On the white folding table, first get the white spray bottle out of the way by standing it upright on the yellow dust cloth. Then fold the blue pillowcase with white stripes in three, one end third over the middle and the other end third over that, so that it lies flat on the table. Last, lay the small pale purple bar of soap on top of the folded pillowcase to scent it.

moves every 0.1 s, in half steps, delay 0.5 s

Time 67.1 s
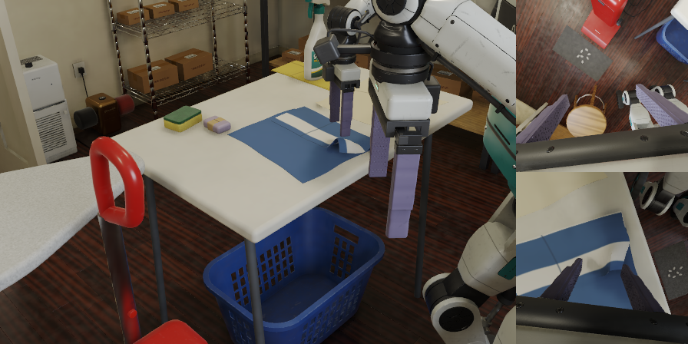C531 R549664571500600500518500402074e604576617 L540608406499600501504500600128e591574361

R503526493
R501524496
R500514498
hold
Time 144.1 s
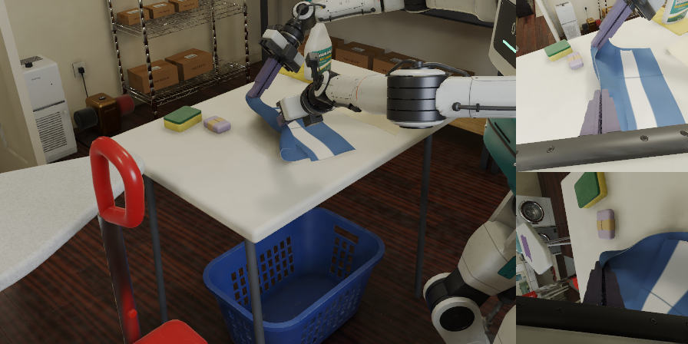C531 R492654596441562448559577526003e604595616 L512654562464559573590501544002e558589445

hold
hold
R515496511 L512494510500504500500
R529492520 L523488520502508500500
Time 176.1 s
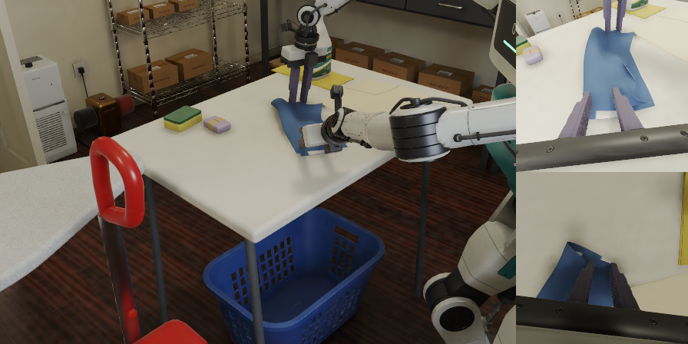C531 R527674636488599506586507551029e594567610 L531671568478556580597502526040e561604447

hold
hold
hold
hold
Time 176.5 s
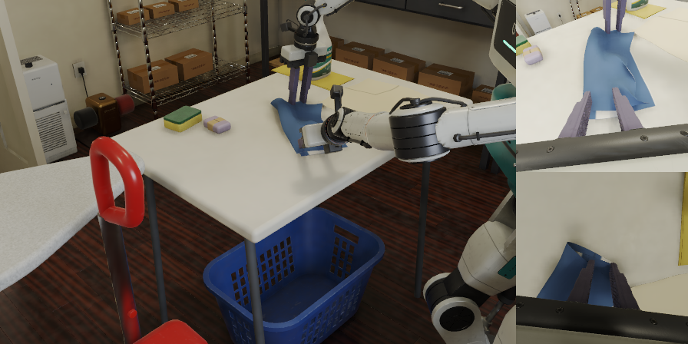C531 R526674636488599506586507551029e594567610 L531671568478556580597502526040e561604447

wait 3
R498504500500506500507
R494506501500518498500
R492508500499526496513e471498478
R490506500502526498500e461490469
R492508500502520498521e462486463
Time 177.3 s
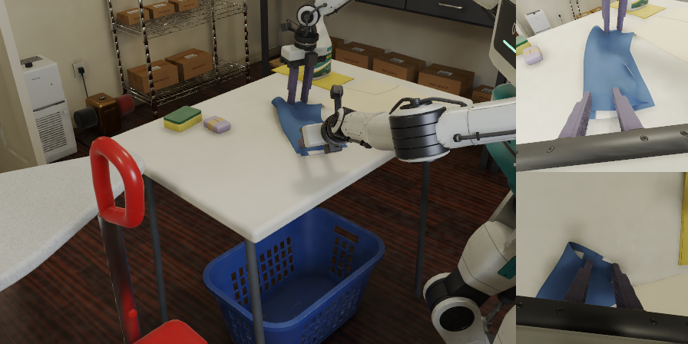C531 R526674636488599506586507551036e594567610 L531671568478556580597502526040e561604447

R496508501500514498500e461486459
R497506503500508500507e471488467
R497504503500506502500e485496487
Re498500498
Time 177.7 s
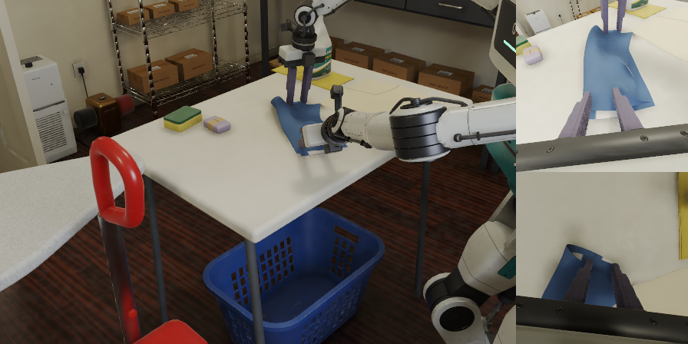C531 R525675636490599507592506539046e589566606 L531671568478556580597502526040e561604447

hold
hold
hold
hold
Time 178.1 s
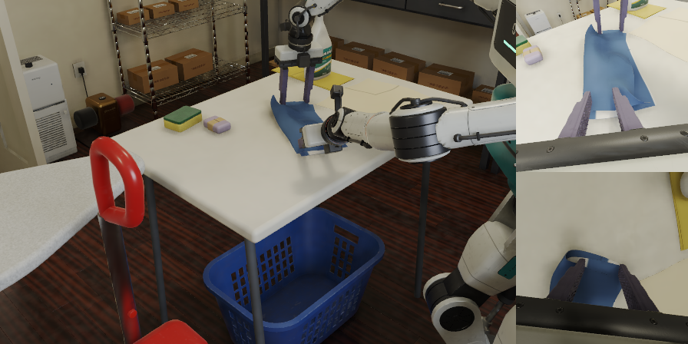C531 R524675636492599508595505531064e583564600 L531671568478556580597502526040e561604447

R500502500500500500500
hold
hold
hold
R498502502500500500509
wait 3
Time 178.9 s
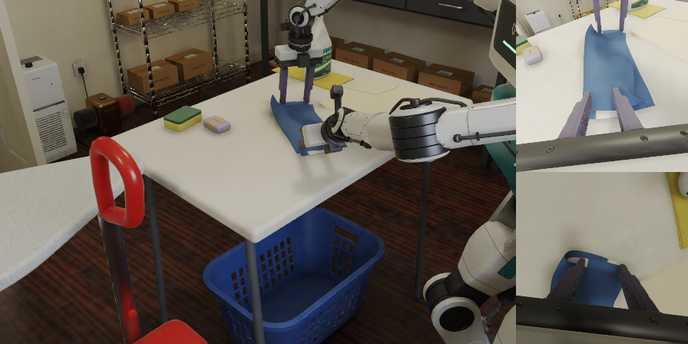C531 R524674636492599509595505530064e583563600 L531671568478556580597502526040e561604447

R500502500500500500509
hold
hold
hold
R500492500
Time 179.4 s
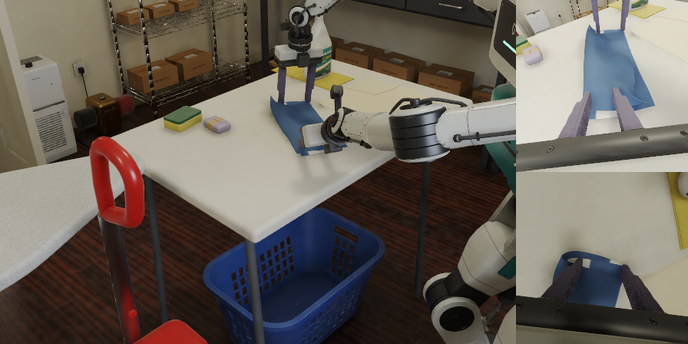C531 R524674636492599509595505530073e583564600 L531671568478556580597502526040e561604447

R500480502500500500493
R498468502
R500464498
R497470484502500498504e508480500
R494482471501498494504e503488495
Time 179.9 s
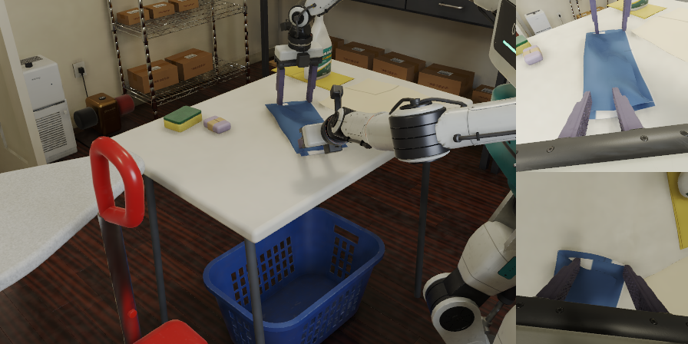C531 R524674636492599509595505530082e583563600 L531672568478556580597502526040e561604447

R490498463501498494504e492498491
R490510461501500496500e490502492
R495512475502500498504e495504497
R498506492500500500493e498502500
